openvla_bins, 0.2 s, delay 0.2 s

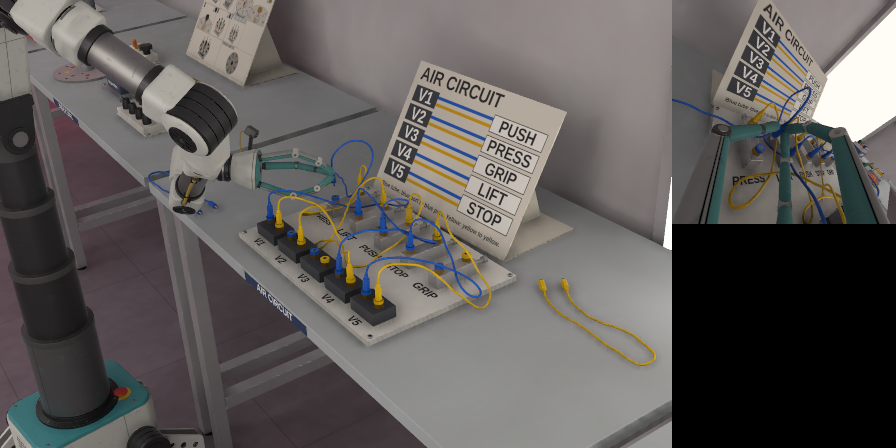R -13 -102 1860, 100 7 -2, -4 29 -96, 5, tips 0 -13 198, 5 5 197, -4 4 197. Base. Camera 902, -7 -88 -48

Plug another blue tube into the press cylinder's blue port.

127 128 128 128 128 128 19 128 128 128 128 128 128 128 128 128 128 128 128
